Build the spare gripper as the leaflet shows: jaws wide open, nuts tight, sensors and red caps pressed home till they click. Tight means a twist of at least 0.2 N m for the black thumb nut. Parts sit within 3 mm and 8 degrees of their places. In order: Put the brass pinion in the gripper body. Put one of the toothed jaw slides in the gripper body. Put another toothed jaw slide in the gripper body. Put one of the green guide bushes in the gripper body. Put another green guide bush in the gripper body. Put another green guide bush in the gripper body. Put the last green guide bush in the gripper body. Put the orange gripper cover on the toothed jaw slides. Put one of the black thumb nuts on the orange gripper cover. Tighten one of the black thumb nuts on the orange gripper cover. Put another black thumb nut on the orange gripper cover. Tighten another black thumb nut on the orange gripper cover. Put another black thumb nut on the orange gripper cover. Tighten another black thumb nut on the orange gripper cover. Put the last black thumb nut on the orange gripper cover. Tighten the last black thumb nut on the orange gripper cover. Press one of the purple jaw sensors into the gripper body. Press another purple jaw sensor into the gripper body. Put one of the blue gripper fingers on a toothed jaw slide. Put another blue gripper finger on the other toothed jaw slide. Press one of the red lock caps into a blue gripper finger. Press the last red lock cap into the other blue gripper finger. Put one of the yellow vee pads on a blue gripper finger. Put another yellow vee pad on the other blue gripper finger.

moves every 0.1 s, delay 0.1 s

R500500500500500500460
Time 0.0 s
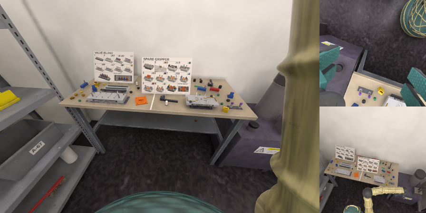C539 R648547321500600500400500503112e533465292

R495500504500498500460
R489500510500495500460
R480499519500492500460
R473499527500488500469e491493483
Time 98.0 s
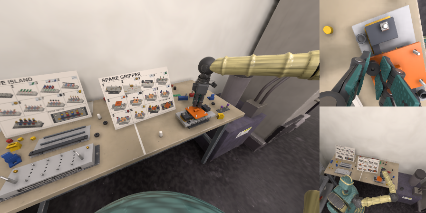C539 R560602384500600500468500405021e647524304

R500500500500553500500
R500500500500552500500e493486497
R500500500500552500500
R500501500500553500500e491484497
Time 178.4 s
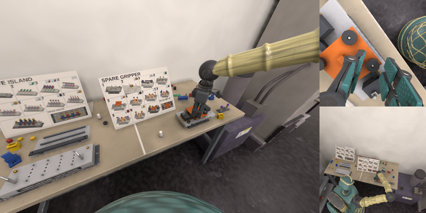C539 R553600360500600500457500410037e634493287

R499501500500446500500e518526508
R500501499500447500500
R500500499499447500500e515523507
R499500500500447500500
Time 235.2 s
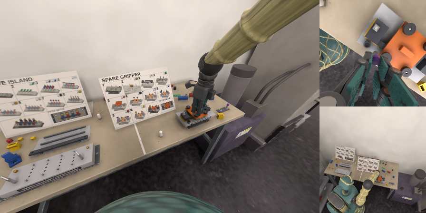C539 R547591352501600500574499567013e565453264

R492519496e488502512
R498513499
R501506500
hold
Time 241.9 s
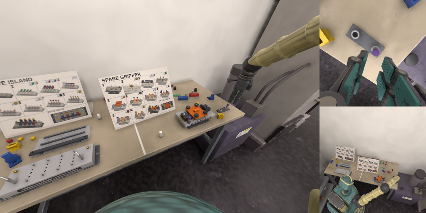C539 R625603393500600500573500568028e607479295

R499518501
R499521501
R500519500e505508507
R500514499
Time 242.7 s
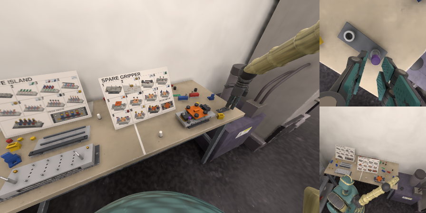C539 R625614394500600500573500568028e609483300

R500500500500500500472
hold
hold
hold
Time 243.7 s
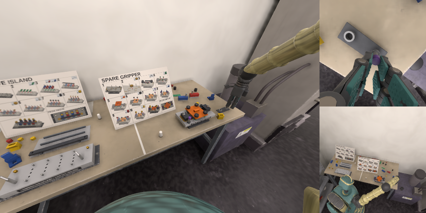C539 R625614394500600500573500568013e609483300

R493464499501501500500e494486484
R484460498500502500500e489483482
R469468496500503500500e479482487
R455482493499504500500e471482492
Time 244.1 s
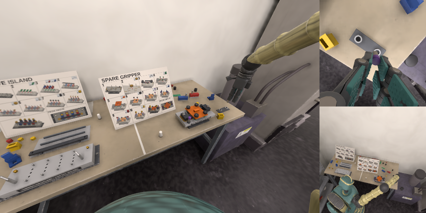C539 R620598393500600501575499566013e605477294

R448491492499505500500e467484497
R447495492500505500500e467486497
R448497492500505500500e467488498
R448498492500505501500e468490498
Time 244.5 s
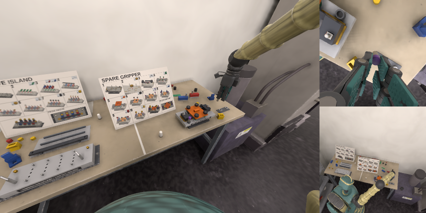C539 R598595390501600500579499561013e591469292

R448498493500505501500e468491498
R453499493500505501500e471493499
R467505494e481497502
R482511497500501501500e491501506
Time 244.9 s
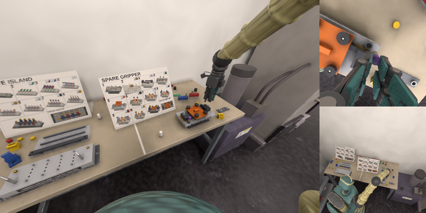C539 R576594388501600500584499555013e576465291

R494510499e498503506
R498505500e501502503
R499500500500500500500e501501501
R500499500e500500501
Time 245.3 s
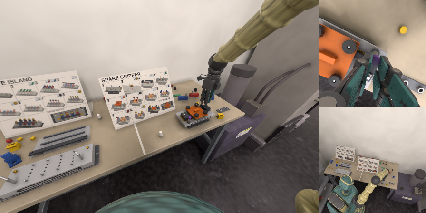C539 R573598387500600500584500554013e574465293

R501500500e501500500
Re501500500
hold
hold
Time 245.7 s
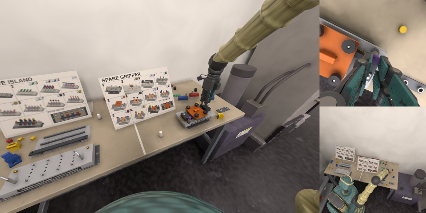C539 R573598387500600500584500554013e574466293

R500505500
R501510500
R501510500
R500508500
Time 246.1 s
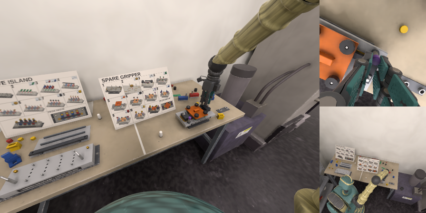C539 R574601387500600500584500554013e574466294

hold
hold
R500501500
hold
hold
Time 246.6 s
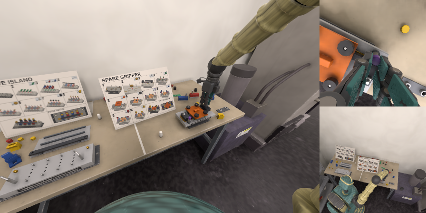C539 R574602387500600500584500554013e574467295

R500503500
R500507500
R500509500
R500511500
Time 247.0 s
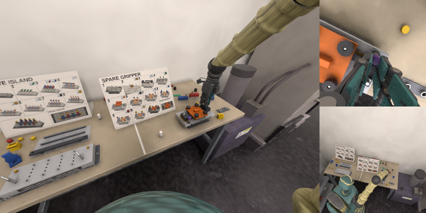C539 R574603388500600501584500554013e574467296

R500511500
hold
hold
R500503500e500502502
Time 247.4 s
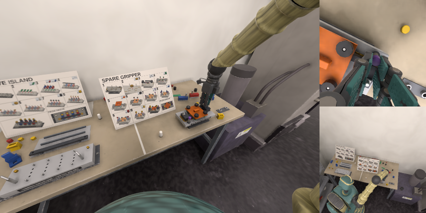C539 R574603388500600501584500554013e574467296

R500498500e500500499
Re499500499
R500497500
hold
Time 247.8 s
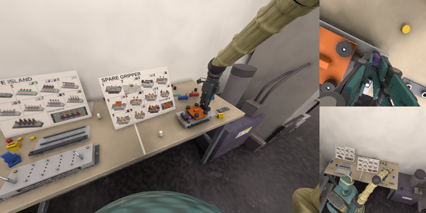C539 R574603387500600500584500554013e574467295

hold
R500497500500500500510
R500497500500500500508
hold
hold
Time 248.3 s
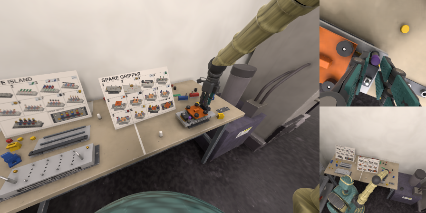C539 R574602387500600500584500554021e574467295

hold
hold
hold
R499490500
R501480502
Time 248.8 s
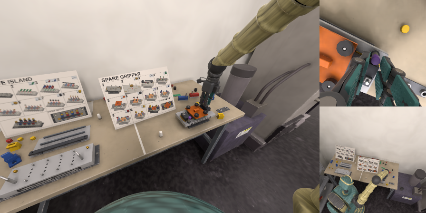C539 R574602387500600500584500554021e574467295

R509479512500504499500e502499498
R518486525500508500527
R526497535500510500500
R529506539500511500500
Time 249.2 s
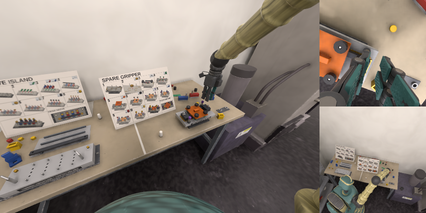C539 R578594393500600500587500549022e575467295

R528509540500512500500e506522533
R528510540500512500500e508524532
R530510540501512500500e507525532
R529510539501512499500e504527531
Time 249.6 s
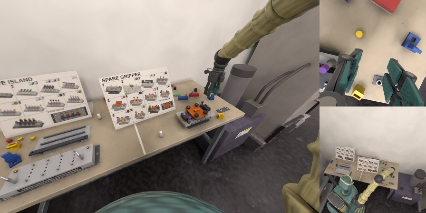C539 R591597410500600499595501532048e578477309

R527510536501511499500e494526532
R524509532501510500500e491525529
R517506524501507500500e497519521
R510504515501505499500e501513512
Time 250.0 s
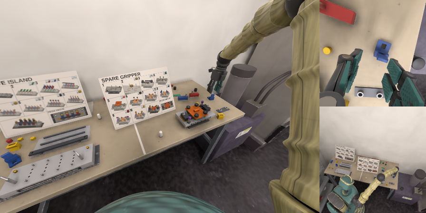C539 R603602425500600499599501516048e578488322

R505501507e500506505
hold
hold
hold
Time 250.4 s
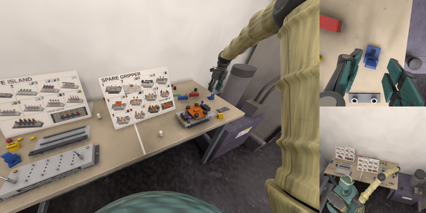C539 R606603430500600500599500511048e578492326

hold
R499509500500499500500
R499519500500498500500
R500527500
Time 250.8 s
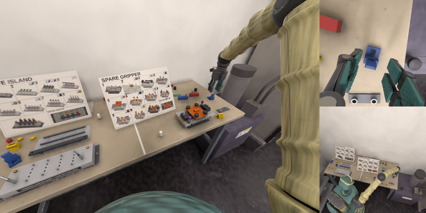C539 R606604430500600500599500512048e578492326

R500528500
R499526500
R499521500
R500515499e505506504
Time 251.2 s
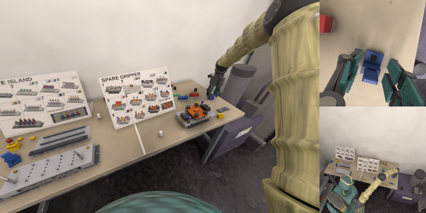C539 R606616430500600500599500513048e578497330

R500510499
R500504500
hold
R499499500500500500460
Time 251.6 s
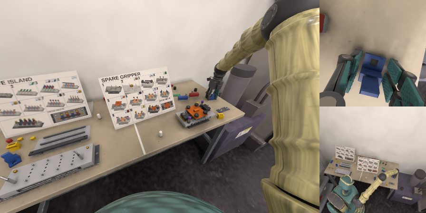C539 R606621430500600500599500513048e579499332

R500499499500500500460
R500499500500500500460
R500499500500500500464
hold
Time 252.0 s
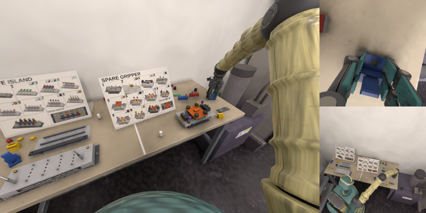C539 R606621430500600500599500513035e579499332

hold
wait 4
R499488500
R499475500
R497461498500498500500
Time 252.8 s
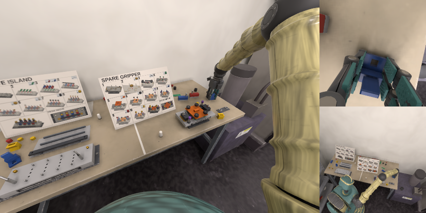C539 R606619430500600500599500513035e579498331

R494456494500495500500
R484460484500488500500e499472475
R473469473499480500500e500469470
R466480466499474500500e499470468
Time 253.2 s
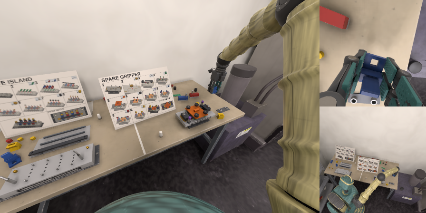C539 R603602427500600501597500523035e578489323

R462490463499471500500e500474469
R462496463499470500500e502478471
R462497462499470500500e504480472
R462497462499471500500e506482472
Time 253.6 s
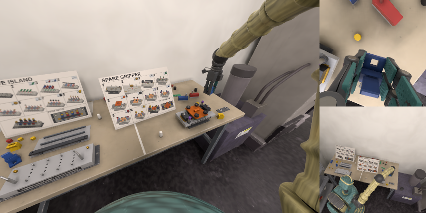C539 R587597411501600500579499561035e577476309

R461496462499470500500
R461496462499470501500
R462497463499471501500
R462497463499471500500e510489478
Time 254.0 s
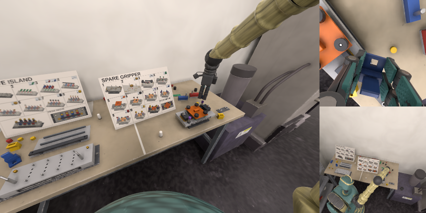C539 R570595395501600501545499589035e579469297

R462497462499470500500e511491479
R462497462499470501500e510492480
R462496463499471501500e510494482
R463496464500472500500e510495484
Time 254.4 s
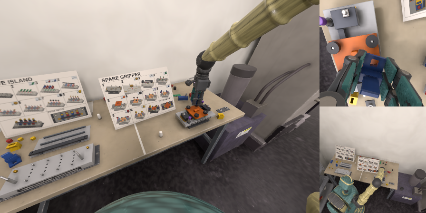C539 R553594379501600500501500600035e581464287

R466498467500474500500e509497488
R476505477499481501500e505500497
R487512487499490501500e502503505
R495510496499496501500
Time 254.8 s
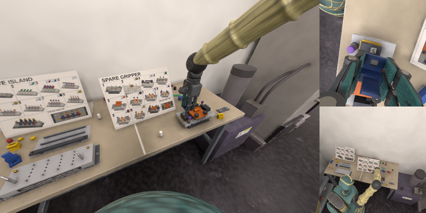C539 R539594366501600501464499593035e584462282

R499505499
hold
hold
hold
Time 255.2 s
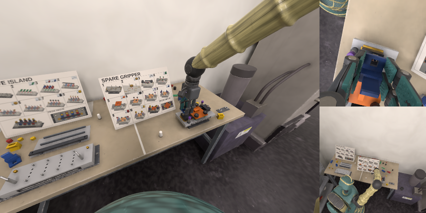C539 R538597364500600500461500592035e584463284

hold
hold
R499505500500500499500
R499511501
R499512501
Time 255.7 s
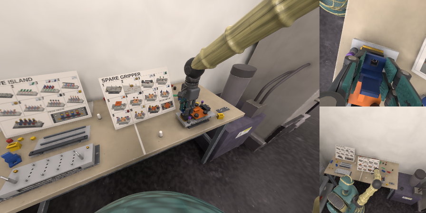C539 R538598364501600500461500592035e583463284

R500509500
R500506499
R500506500
hold
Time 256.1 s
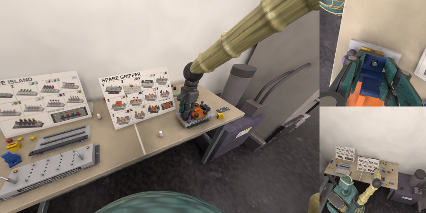C539 R538602364501600500461500592035e582464287

hold
R500501500500500500510
R500501500500500500505
hold
